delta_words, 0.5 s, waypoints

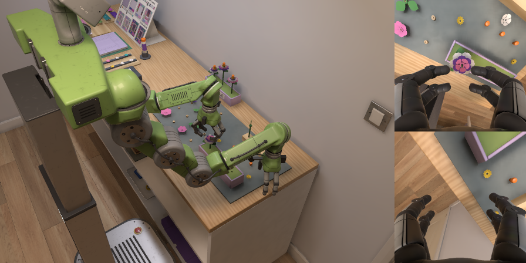R 280 1092 869, 0 100 0, -1 0 100, 110, tips 18 -63 147, 18 63 147, -18 63 147, -18 -63 147. L 51 1035 1054, 0 100 0, 87 0 -50, 34, tips 18 25 130, 18 -25 130, -18 -25 130, -18 25 131. Base. Camera 1180, 0 69 72, 100 0 0

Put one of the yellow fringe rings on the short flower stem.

R left 12 up 11 away 35 ccw 22 close 34t500514500i500478495m500479496r500521496 L left 13 up 8 away 58 ccw 7 open 1t500500500i500500500m500500500r500500500 B500500500
